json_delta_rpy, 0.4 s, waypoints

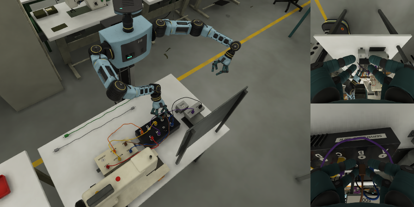R 472 -23 105, 52 -5 -85, 10 100 0, 20, tips 19 -19 109, 19 18 108, -19 13 129, -19 -13 129. L 480 488 253, 0 -50 -87, 100 -1 1, 24, tips 19 20 109, 19 -20 109, -19 -21 131, -19 21 131. Base. Camera 954 -541 1306, -41 38 -83, 61 79 6

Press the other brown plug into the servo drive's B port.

{"right": {"position": {"x": 0.0, "y": -0.2, "z": -5.8}, "rotation": {"roll": 0.1, "pitch": 0.0, "yaw": 0.1}, "grip": 0.19, "thumb": {"thumb_x": 0.0, "thumb_y": -0.1, "thumb_z": 0.1}, "index": {"index_x": 0.0, "index_y": -0.1, "index_z": 0.8}, "middle": {"middle_x": 0.0, "middle_y": -15.6, "middle_z": -6.9}, "ring": {"ring_x": 0.0, "ring_y": 15.6, "ring_z": -6.9}}, "left": {"position": {"x": -0.2, "y": 0.1, "z": 0.0}, "rotation": {"roll": 0.1, "pitch": 0.0, "yaw": 0.0}, "index": {"index_x": 0.0, "index_y": 0.4, "index_z": 0.0}, "middle": {"middle_x": 0.0, "middle_y": 0.1, "middle_z": -0.8}, "ring": {"ring_x": 0.0, "ring_y": 0.3, "ring_z": -0.3}}, "base": {"forward": -0.1, "left": 0.0, "turn_left": 0.0}}
